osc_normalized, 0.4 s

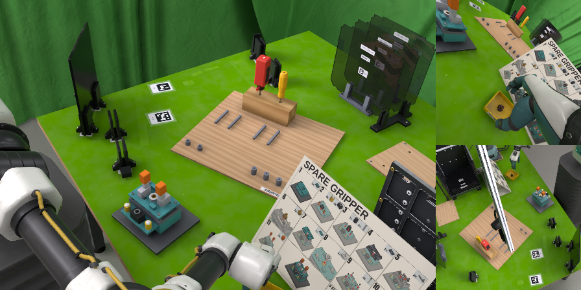R 392 -411 144, 0 0 -100, 84 54 0, 70, tips 15 4 125, 24 89 125, 6 89 125, -10 40 66, -21 39 60. Base. Camera -83 -826 1088, 49 57 -66, 78 -63 3

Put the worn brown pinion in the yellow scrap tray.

done
